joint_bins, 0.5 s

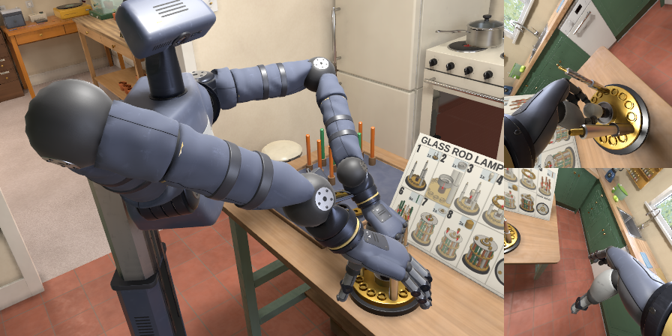R joints 7 135 -21 132 89 -23 47, 414 -372 340, 0 0 -100, 100 0 0, 96, tips 15 -12 123, 21 106 124, 4 106 125, -13 107 122, -28 104 102. L joints 90 20 -121 101 -138 35 -127, 506 -22 111, 13 8 -99, -55 84 0, 15, tips 15 -26 124, 15 -67 125, 6 -45 62, -10 -42 56, -22 -42 51. Torso joints 775. Base. Camera 287 -917 892, -8 87 -49, 99 3 -11

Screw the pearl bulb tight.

128 128 128 128 128 128 128 255 128 128 128 128 128 128 128 128 128 128 128 128 128 128 128 132 128 123 126 134 117 116 39 127 138 130 127 118 130 128 128 128 128 128 128 128 128 128 128 128 128 128
